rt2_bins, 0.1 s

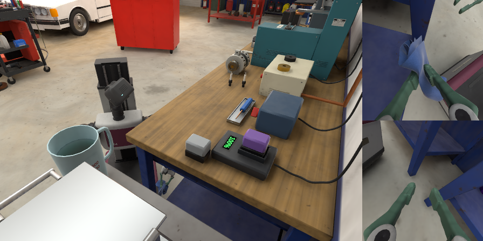R 464 -121 251, 5 86 -51, 98 5 17, 34. L 290 218 321, 45 -41 -79, -33 -90 27, 6. Camera 1132 157 1453, -79 16 -59, 20 98 0

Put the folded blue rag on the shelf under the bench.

0 128 128 128 128 128 128 168 137 141 126 140 141 141 242
